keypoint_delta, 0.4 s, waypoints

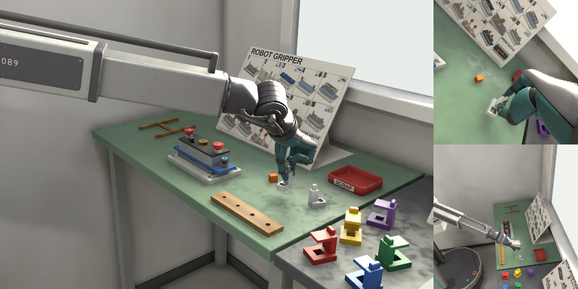R 172 463 957, 0 100 0, 69 0 73, 0, tips 15 33 121, 16 61 122, 7 32 73, -8 29 66, -17 30 57. Base. Camera 529, 0 38 93, 100 0 0

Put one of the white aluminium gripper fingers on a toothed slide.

R500492500499500501499500501t502513495i502487497m500501498r500500497l500501499 B500500500
